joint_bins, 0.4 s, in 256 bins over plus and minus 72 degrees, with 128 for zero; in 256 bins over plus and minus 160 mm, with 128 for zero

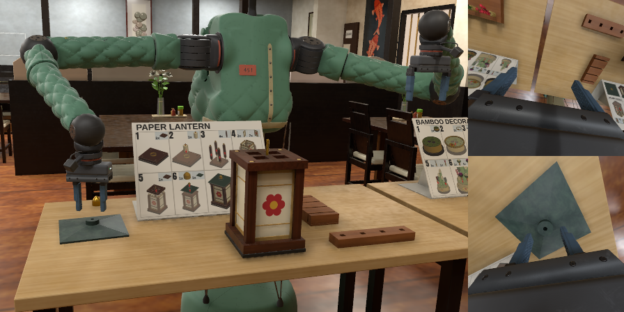R joints 87 85 -110 106 -97 68 -139, 599 -635 65, 0 0 -100, -31 -95 0, 55. L joints 64 57 -46 115 86 -115 52, 687 344 367, 0 0 -100, 0 -100 0, 110. Torso joints 694. Base. Camera 1858 -632 473, -93 30 -21, 30 95 3

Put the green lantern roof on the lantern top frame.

128 128 128 128 128 128 128 128 128 128 128 128 128 128 128 255 128 128 128 128
